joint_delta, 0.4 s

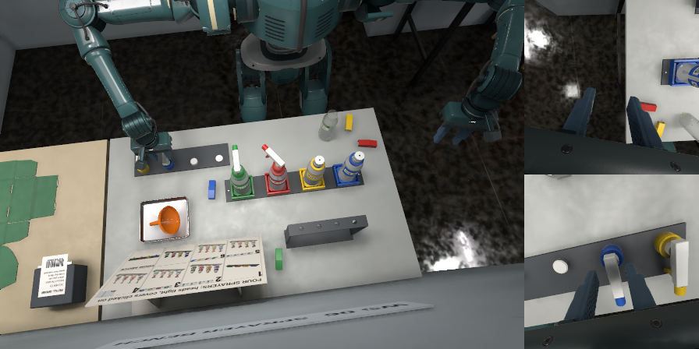R joints 51 94 -80 113 -100 62 22, 305 -458 89, 0 0 -100, 1 -100 0, 34. L joints 105 76 -103 109 -89 83 18, 434 374 254, 14 -4 -99, -26 -97 0, 40. Torso joints 441. Base. Camera 749 -167 1021, -34 3 -94, 13 99 -1

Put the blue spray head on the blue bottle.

R491493493493492486508497 B500500500
